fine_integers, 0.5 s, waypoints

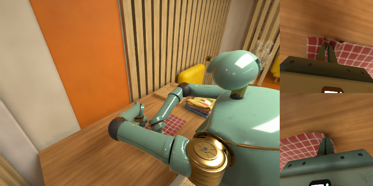R 401 141 804, 16 3 -99, -2 100 3, 2. L 554 106 784, 0 1 -100, 1 -100 -1, 10. Base. Camera 38 505 1477, 67 -55 -50, -66 -74 -6
40077,14124,80393,-281,29819,482,229,55374,10637,78357,-31350,-186,-19,989,0,0,0

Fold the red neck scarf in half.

40151,14182,80375,-289,29829,485,3,55499,11495,78136,-31568,-202,-29,3113,-2,-6,0
